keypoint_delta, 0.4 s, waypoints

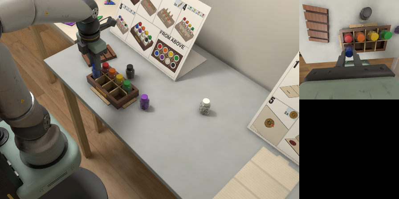R -188 728 780, 0 100 0, 68 0 -73, 23. Base. Camera 1624, 1 76 64, 100 -1 0

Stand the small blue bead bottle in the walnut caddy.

R500522499516499484485499517 B500500500
